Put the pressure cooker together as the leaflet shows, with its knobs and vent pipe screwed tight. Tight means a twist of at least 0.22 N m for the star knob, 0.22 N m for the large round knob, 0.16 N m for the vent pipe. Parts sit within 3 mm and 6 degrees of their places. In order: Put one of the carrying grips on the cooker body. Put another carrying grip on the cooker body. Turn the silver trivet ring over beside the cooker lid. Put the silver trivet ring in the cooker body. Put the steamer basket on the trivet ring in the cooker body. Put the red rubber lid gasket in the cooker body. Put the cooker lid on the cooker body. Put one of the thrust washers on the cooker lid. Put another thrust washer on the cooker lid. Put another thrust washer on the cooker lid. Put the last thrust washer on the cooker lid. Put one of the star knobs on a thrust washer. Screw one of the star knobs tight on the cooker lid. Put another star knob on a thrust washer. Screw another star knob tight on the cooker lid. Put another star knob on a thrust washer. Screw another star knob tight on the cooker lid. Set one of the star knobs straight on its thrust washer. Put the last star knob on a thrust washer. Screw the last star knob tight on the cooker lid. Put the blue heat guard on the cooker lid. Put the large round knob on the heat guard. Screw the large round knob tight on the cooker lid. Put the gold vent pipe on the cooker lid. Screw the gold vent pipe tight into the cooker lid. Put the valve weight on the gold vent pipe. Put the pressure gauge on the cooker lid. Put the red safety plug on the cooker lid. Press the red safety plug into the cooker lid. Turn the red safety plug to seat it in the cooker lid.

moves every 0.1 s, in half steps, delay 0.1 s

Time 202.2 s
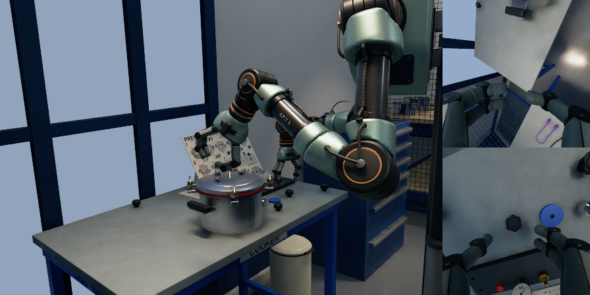C512 R565623651501600499413500451062t500456646i512535647m488535647e626551602 L492562492449581528571559461025t500522630i512480631m488480630e566551421

Rt500501499i500496499m500496499
R500496498t500504499i500494499m500494499
Rt500501500i500499500m500499500
Rt500506500i500498500m500498500
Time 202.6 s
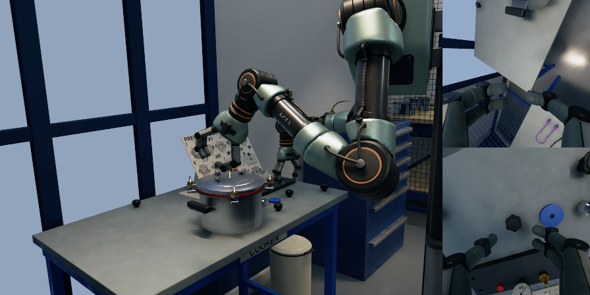C512 R564623651501600499413500451052t500462645i512531646m488531646e626551602 L492562492449581528571559461025t500522630i512480631m488480630e566552421

Rt500502500i500503500m500503500
Ri500502500
R504506496
R512522495500500502500
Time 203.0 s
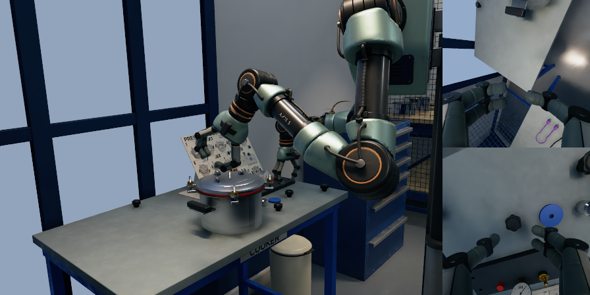C512 R564623651501600499413500451049t500466645i512532646m488532646e626551602 L492562492449581528571559461025t500522630i512480631m488480630e566552421

R516538495
R516548497
R510546499
R504534498
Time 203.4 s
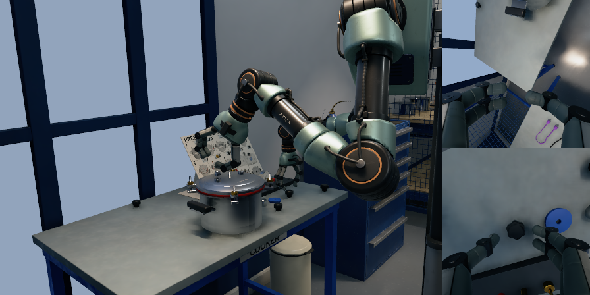C512 R567630650500600498413499451050t500465645i512532646m488533646e626551601 L492562492449581528571559461025t500522630i512480631m488480630e566552421

R500518498
hold
hold
R502498500
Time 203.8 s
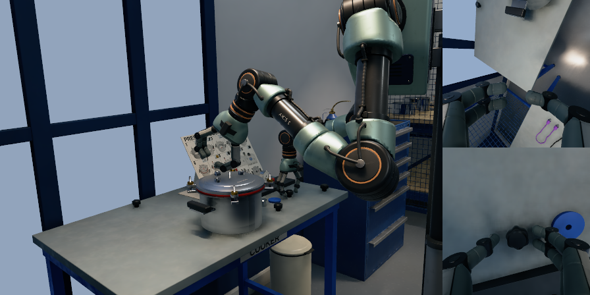C512 R567635650500600499413499451050t500465645i512532646m488533646e625552600 L492562492449581528571559461025t500522630i512480631m488480630e566552421

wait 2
Rt500508500i500492500m500492500
Rt500512500i500488500m500488500
Rt500512500i500488500m500488500
Rt500511500i500490500m500489500
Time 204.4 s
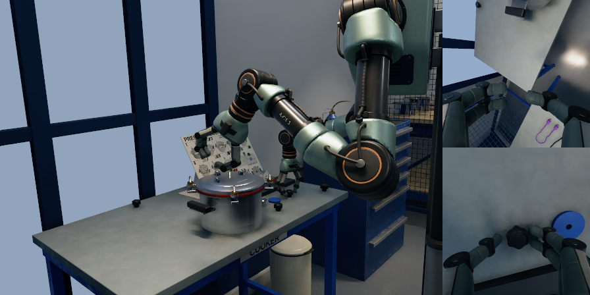C512 R567635650500600499413499451038t500472645i512526647m488527646e624551600 L492562492449581528571559461025t500522630i512480631m488480630e566552421

R502498498t500503499i500498499m500499500
Rt500508496i500494497m500497498
Rt500510495i500492496m500495497
Rt500509497
